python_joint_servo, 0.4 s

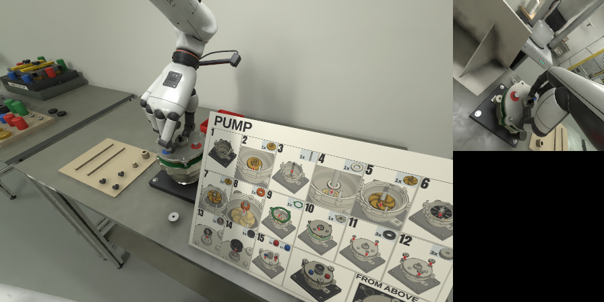R joints 3 39 82 -31 121 141, 544 2 992, -2 14 -99, -98 18 5, 17, tips 24 40 154, 25 92 156, 9 64 89, -15 61 79, -31 60 72. Torso joints 586. Camera 136 -216 1321, 76 17 -63, 18 -98 -5
arm.servo_j([0.057, 0.677, 1.437, -0.540, 2.110, 2.461])
arm.gripper.move(0.017)
arm.move_thumb(0.024, 0.040, 0.154)
arm.move_index(0.025, 0.092, 0.156)
arm.move_middle(0.009, 0.064, 0.089)
arm.move_ring(-0.015, 0.061, 0.079)
arm.move_little(-0.031, 0.060, 0.072)
torso.move(0.586)

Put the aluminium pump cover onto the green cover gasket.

arm.servo_j([0.056, 0.686, 1.447, -0.524, 2.082, 2.474])
arm.gripper.move(0.002)
arm.move_thumb(0.026, 0.057, 0.148)
arm.move_index(0.028, 0.075, 0.149)
arm.move_middle(0.009, 0.064, 0.088)
